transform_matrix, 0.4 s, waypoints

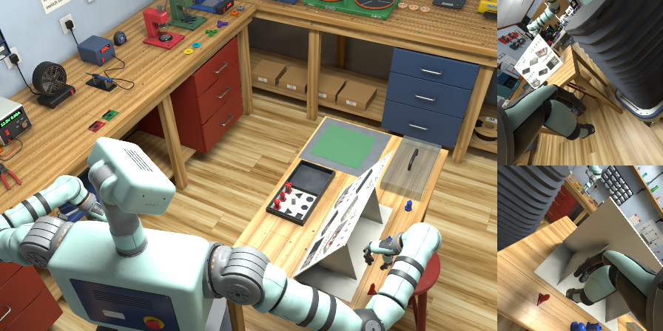R 299 -544 154, 1 1 -100, 38 92 1, 23, tips 12 22 105, 18 57 105, 3 57 105. L 300 299 112, 0 0 -100, 0 100 0, 26, tips 12 -20 105, 18 -59 106, 4 -58 105. Base. Camera -537 -433 1320, 69 20 -69, 22 -97 -6
right matrix: -0.924 0.383 0.010 0.299 0.383 0.924 0.009 -0.544 -0.005 0.012 -1.000 0.154; gripper: 0.023; thumb: 0.012 0.022 0.105; index: 0.018 0.057 0.105; middle: 0.003 0.057 0.105
left matrix: -1.000 0.003 -0.002 0.300 0.003 1.000 0.000 0.299 0.002 0.000 -1.000 0.112; gripper: 0.026; thumb: 0.012 -0.020 0.105; index: 0.018 -0.059 0.106; middle: 0.004 -0.058 0.105
base: 0.000 0.000 0.000

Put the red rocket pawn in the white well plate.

right matrix: -0.989 0.151 0.006 0.296 0.151 0.989 -0.002 -0.547 -0.006 -0.001 -1.000 0.035; thumb: 0.012 0.021 0.105; index: 0.018 0.058 0.105; middle: 0.004 0.058 0.105
left matrix: -1.000 0.003 -0.001 0.301 0.003 1.000 0.000 0.299 0.001 0.000 -1.000 0.112; index: 0.018 -0.058 0.106; middle: 0.004 -0.059 0.105
